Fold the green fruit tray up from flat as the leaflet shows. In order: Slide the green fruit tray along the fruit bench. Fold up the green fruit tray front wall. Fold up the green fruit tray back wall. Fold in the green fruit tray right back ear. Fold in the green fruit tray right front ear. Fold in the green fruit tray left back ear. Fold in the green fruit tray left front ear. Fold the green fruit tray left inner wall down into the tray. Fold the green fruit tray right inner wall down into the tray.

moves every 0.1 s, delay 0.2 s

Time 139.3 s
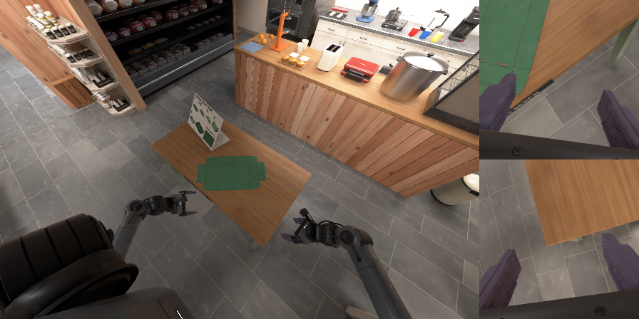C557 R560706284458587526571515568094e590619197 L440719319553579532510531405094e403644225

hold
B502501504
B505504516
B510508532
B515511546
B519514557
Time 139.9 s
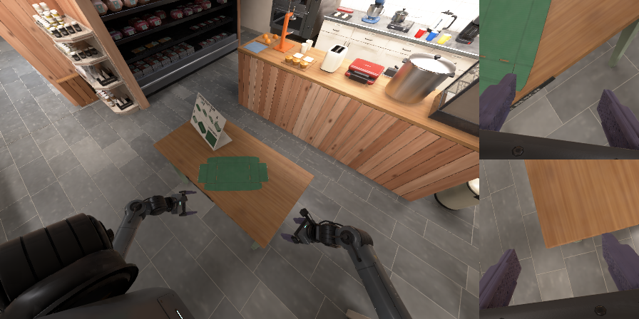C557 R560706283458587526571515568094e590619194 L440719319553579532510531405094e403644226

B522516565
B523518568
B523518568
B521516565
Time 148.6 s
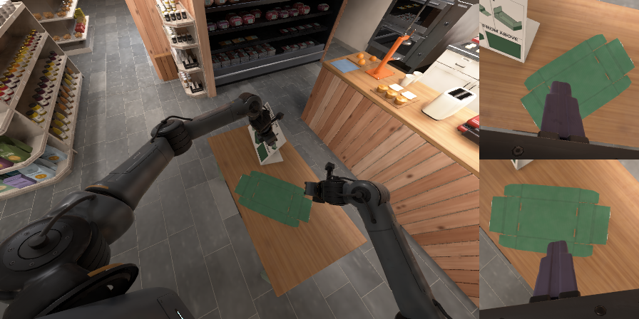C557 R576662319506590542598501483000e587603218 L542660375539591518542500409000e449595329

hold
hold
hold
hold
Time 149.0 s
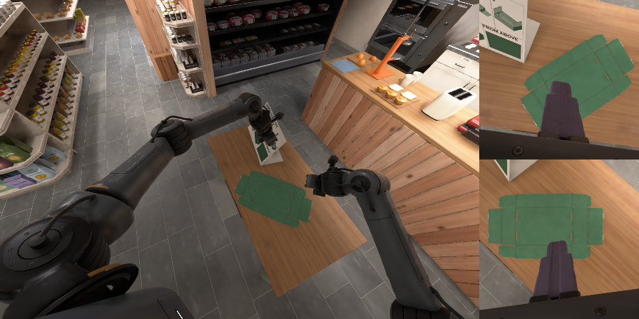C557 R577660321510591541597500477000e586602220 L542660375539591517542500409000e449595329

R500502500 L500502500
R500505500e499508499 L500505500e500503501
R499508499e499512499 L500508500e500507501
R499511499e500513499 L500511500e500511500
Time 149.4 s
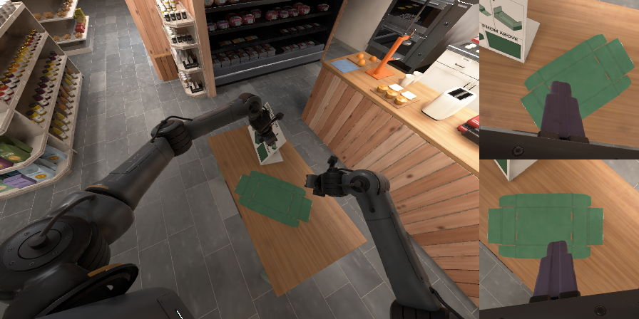C557 R577660321509591541597500477000e586601220 L542660375539591518542500409000e449594330

R501513501e500514500 L500514500e500514500
R501518500e500517500 L500517500e500517500
R499520500e501519500 L500520500e500519500
R500522500e500521499 L500523500e500522500
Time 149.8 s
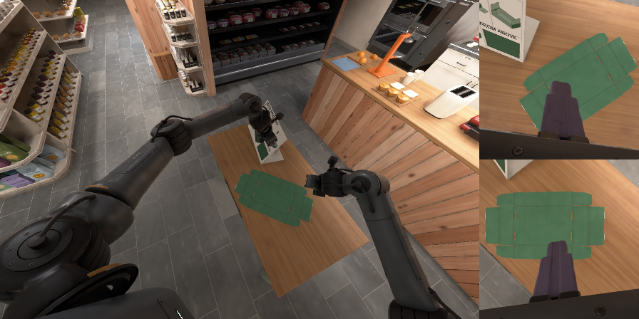C557 R577660321509591541597500477000e586603220 L542660375539591517542500409000e449595330

R500525500e500523499 L500525500e500523499
R500525500e500523499 L500525499e500522499
R500522500e500521499 L500522500e500521500
R500519500e500520500 L500519500e500520500
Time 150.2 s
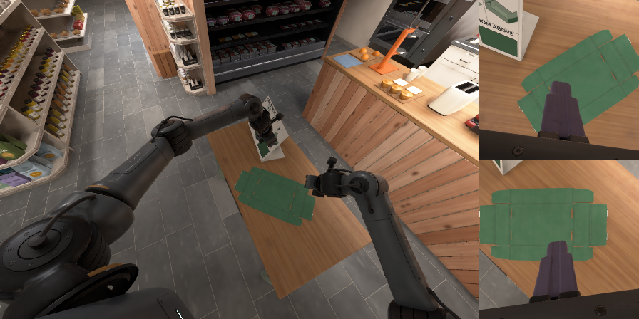C557 R577662321509591541597500477000e586603220 L542662375538591517542500409000e450595329

R500518500e501520500 L500518500e500520500
R500521500e500521500 L500521500e500521500
R500522500e500521500 L500522500e500521500
R500520500e500520500 L500520500e500520500
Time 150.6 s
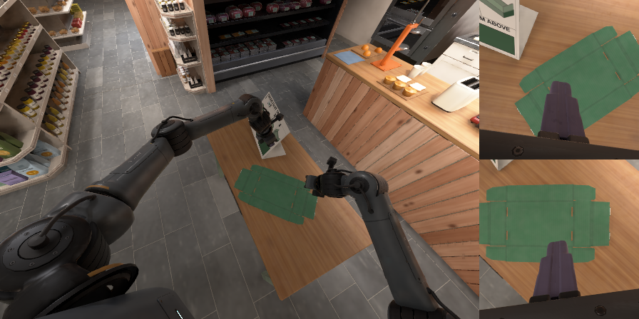C557 R577661321509591541597500477000e586603220 L542662375539591518542500409000e450595329

R500520501e500520500 L500520500e500520500
R500520501e500520500 L500520500e500520500
R500521500e500521499 L500521500e500521500
R500520500e501521499 L500520500e500521500
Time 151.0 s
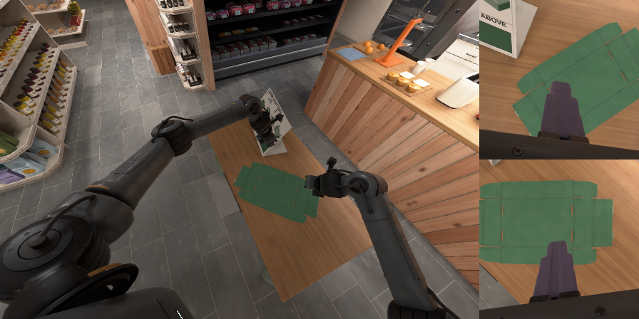C557 R577662321509591541597500477000e586603220 L542662375538591517542500409000e450595329

R500521500e501521499 L500521500e500521500
R500520500e500521500 L500521500e500521500
R500520500e500521500 L500520500e500520500
R500521500e500521499 L500521500e500521500
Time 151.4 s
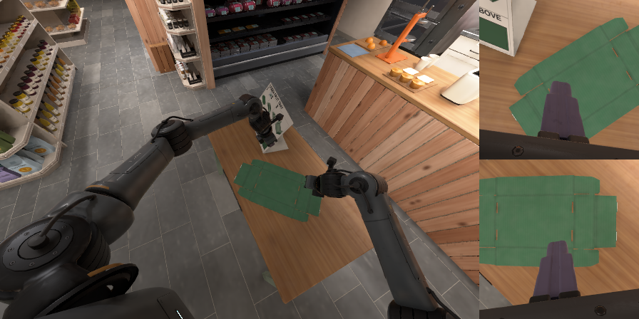C557 R577661321509591541597500477000e586603220 L542662375539591517542500409000e450595329

R500521500e500521499 L500521500e500521500
R500520500e501520499 L500520500e500520500
R500519500e501520500 L500519500e500520500
R500521500e500521500 L500521500e500521500
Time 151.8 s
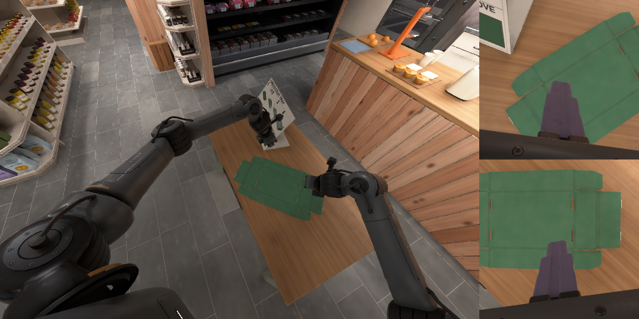C557 R577661321509591541597500477000e586603220 L542662375539591517542500409000e450595329

R500521500e500521500 L500521500e500521500
R500521500e500521500 L500521500e500521500
R500521500e500521499 L500521500e500521500
R500520500e500520499 L500521500e500520500
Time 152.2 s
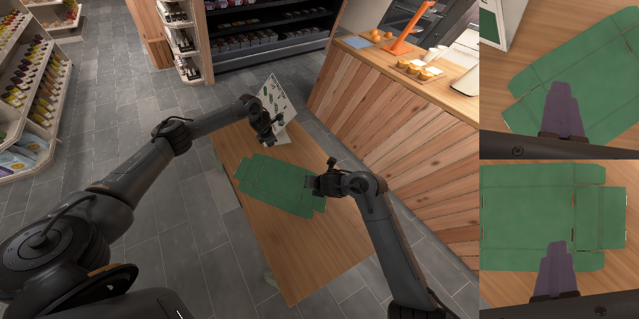C557 R577661321509591541597500477000e586603220 L542662375539591517542500409000e450595329

R500519500e500519500 L500519500e500519500
R500519500e500520500 L500519500e500520500
R500520500e500520500 L500520500e500520500
R500521500e500520499 L500520500e500520500
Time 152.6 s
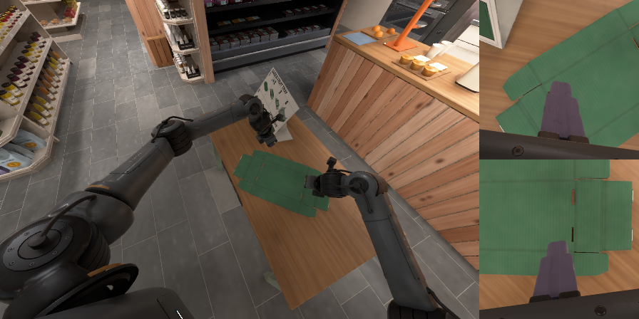C557 R577661321509591541597500477000e586603220 L542662375539591517542500409000e450595329

R500520500e500520500 L500519500e500519500
R500519500e501519500 L500519500e500519500
R500519500e501520500 L500520500e500520500
R500521500e500521500 L500521500e500521500
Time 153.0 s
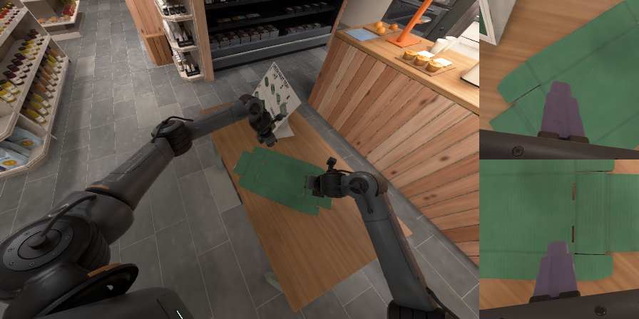C557 R577662321509591541597500477000e586603220 L542662375539591517542500409000e450595329

R500521500e500521500 L500521500e500521500
R500521500e500521500 L500521500e500521500
R500520500e500521499 L500521500e500521500
R500519500e500520500 L500519500e500520500
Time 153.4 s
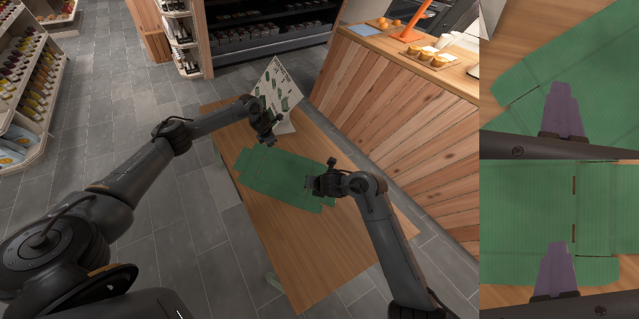C557 R577661321509591541597500477000e586602220 L542662375539591517542500409000e450594329

R500517500e501519500 L500517500e500519500
R500514500e501518501 L500514500e499518501
R500510500e501513500 L500510500e499513501
R500507500e500507500 L500507500e500507500
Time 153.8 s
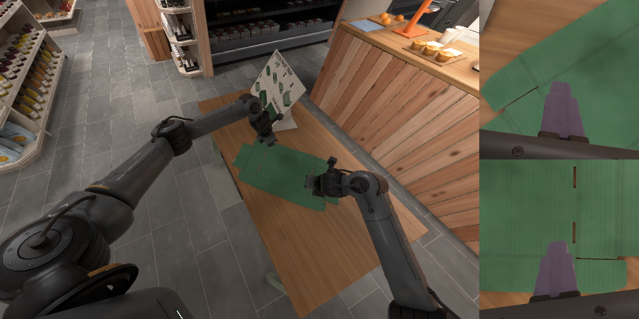C557 R577660321509591541597500477000e586602220 L542660375539591517542500409000e449594330

R500504501 Le500502500
hold
L500501500
hold
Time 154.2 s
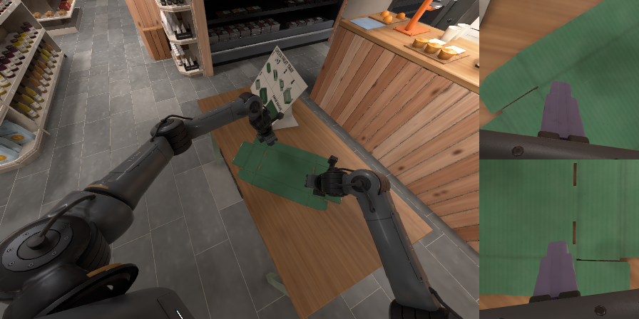C557 R577660321509591541597500477000e586602220 L542660375539591518542500409000e449594330

hold
R500512499 L500512499
R501524499 L500524499
R501530498 L499530498
R501528498 L499529499
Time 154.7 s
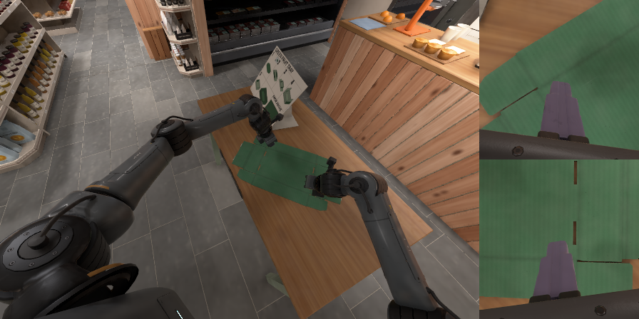C557 R577665321509591541597500477000e585604220 L542665375538591517542500409000e450596329

R500521499 L500521500
R500513500 L500513501
R500508500 L500507501
R500506500 L499507500
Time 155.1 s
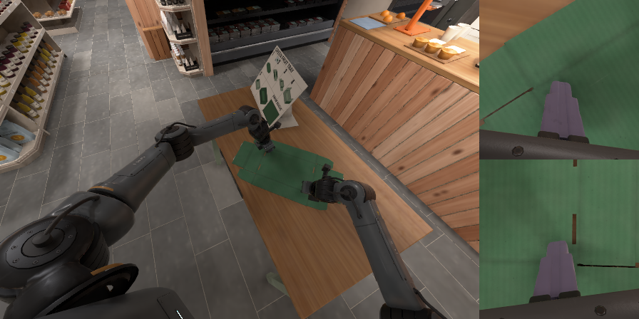C557 R578674320509591541597500477000e584608218 L542674375539591517541500409000e451600328

R500506496500499500500 L499508496500501500500
R500507491500497500500 L500508492500503501500
R501507484500495500500 L501508485500505501500
R501507477499494500500 L502508478500506500500
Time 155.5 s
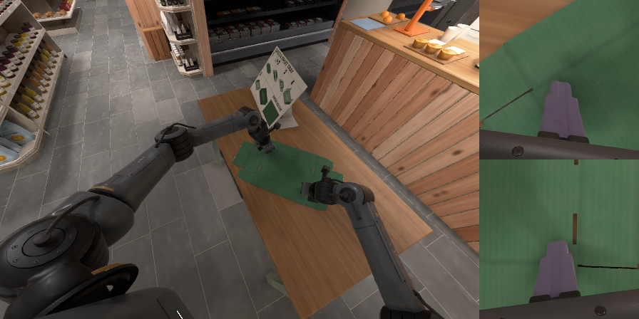C557 R577674320509590542598500479000e585608216 L542674374539590517540500408000e450600327

R500507471498492500500 L501509472499508500500
R500507468498491500500 L501509470499509501500
R499507466499490500500 L502509468499510501500
R499507465499490500500 L503509467498510501500
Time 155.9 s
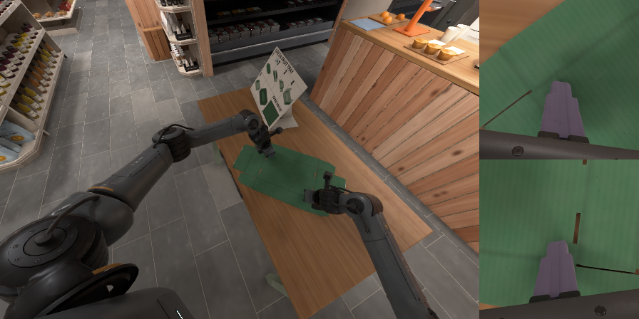C557 R578674309503590544600500492000e591610207 L544674365541590514528502404000e447601327

R499507465498490500500 L503509467498510501500
R499507465497490500500 L503509467499511501500
R498507465497490500500 L502509467499511501500
R498507465498490500500 L502509467498510501500
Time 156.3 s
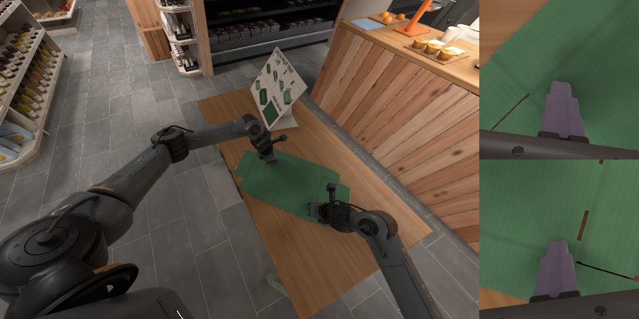C557 R578674297498590544600499507000e597610195 L546674354543590508514502401000e446602327

R498507466498490500500 L503509467498510501500
R498507466497490500500 L503509468498510501500
R498507465498490500500 L503509467498510501500
R498507465498490501500 L503509467498510501500
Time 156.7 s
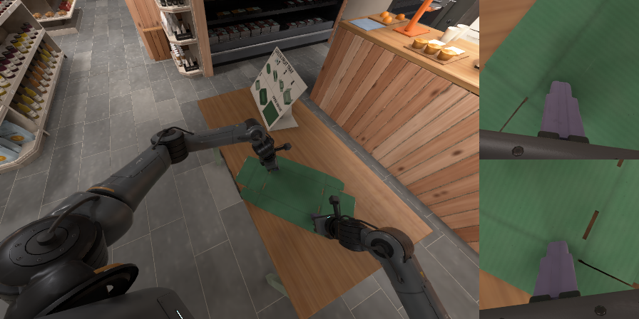C557 R578674287492590543598499519000e600609184 L547674344543590502501502400000e446603327

R498507469498491501500 L502509470498509501500
R497507474498492500500 L501509475499508501500
R497507479498494500500 L501509480499506501500
R498507483497496500500 L500509483498505501500
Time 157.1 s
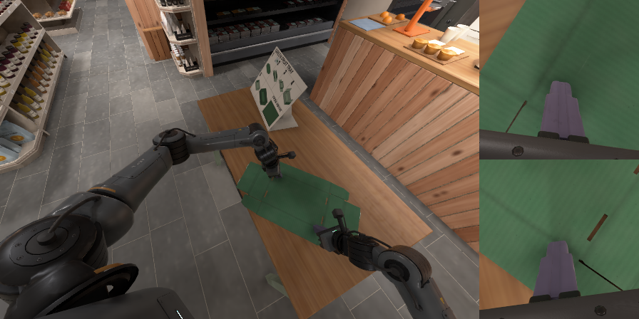C557 R578674276487590542595499532000e603608175 L549674335543590497489502401000e447603326

R498507488
R498507491498499500500
hold
hold
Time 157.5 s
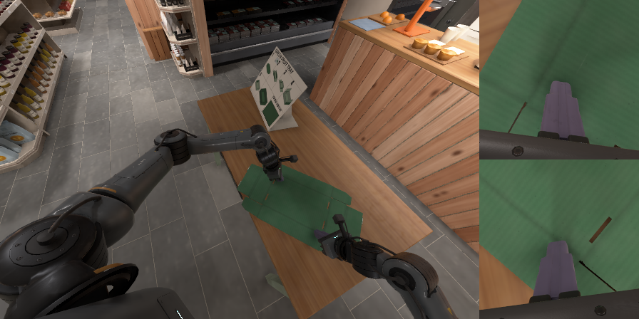C557 R578674274485590541594499535000e603607172 L550674333542590495485501401000e448604326

R495498498498497500500 L498504493499502501500
R490490505498494500500 L498499495499503501500
R482487522499492500500 L502494504499504500500
R475489538500490500500 L506489515500506500500
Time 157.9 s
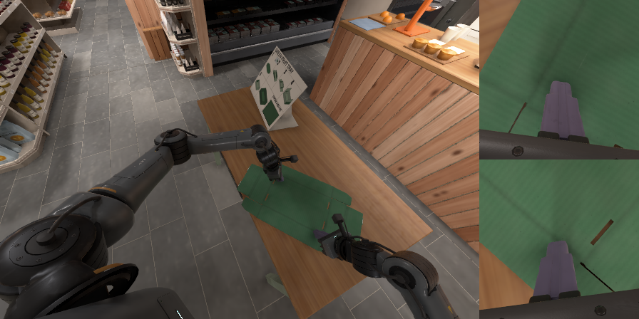C557 R575671276483591539591500541000e604606176 L550673332541591493482500402000e449603327

R471494545500488500500 L509488523500507500500
R470498544500488500500 L511492525500507500500
R470500541500489500500 L511496525500508500500
R471500542500489500500 L512498526500508500500
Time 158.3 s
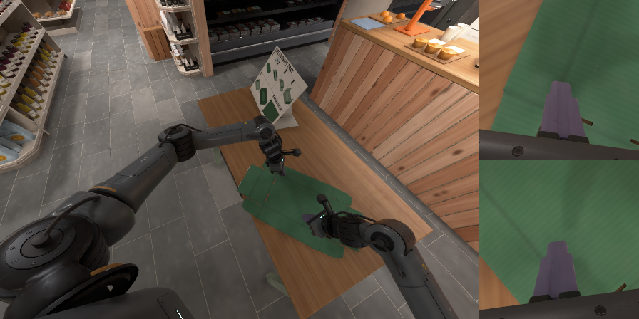C557 R564669292477591535584500555000e599606197 L553670340541591489473500404000e455598327

R471500543500488500500 L512500527500508500500
R473501541500489500500 L511502525500507501500
R480503528500492500500 L508504519500506501500
R489505515501496500500 L506504513500504500500
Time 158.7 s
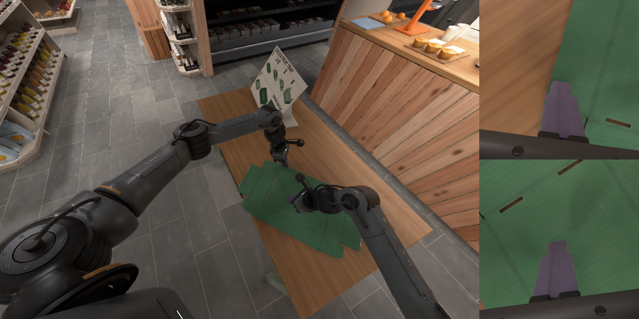C557 R551670311471591530573500568000e587602218 L558670351539591483461499408000e472591323

R494506509501497499500 L505508508500502500500e528490484
R494506509500497500500 L504506510501502500500e524493484
R495507507500498500500 L502505513501503500500e522501482
R498510503 L503507511501503500500
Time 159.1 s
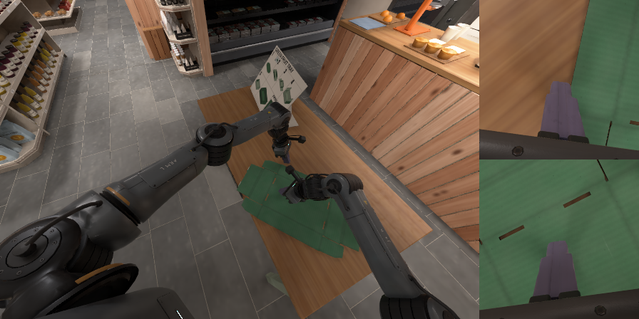C557 R547672317469591529568500573000e582601225 L561672357538591481456500410000e486587315

R500510499 L500512499500503500500e500506498
R500507499 L495511491e489501509
R500508499 L492507491e481499516
L492504488e476500519
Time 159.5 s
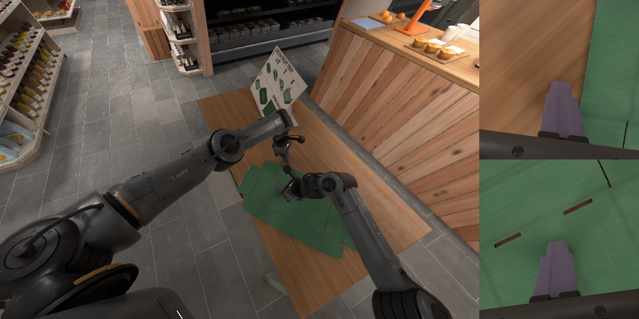C557 R546674318469591529568500573000e580602226 L561675357538590481453501412000e488588314

L492504486e477500517
R499509497 L492504486e481500513
L494501489e487500508
L496498492
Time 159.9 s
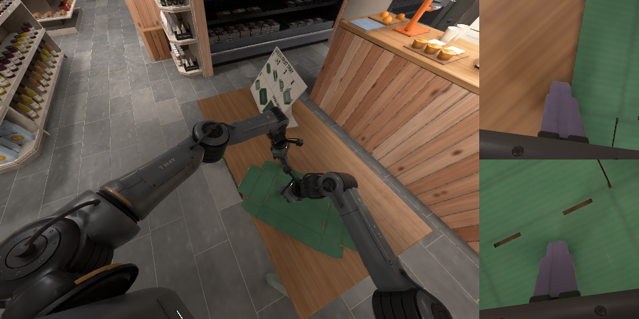C557 R546674318469591529568500573000e580602226 L559675354538591481453501412000e478587321

L497495492
L497493492
L496491491
L495489490
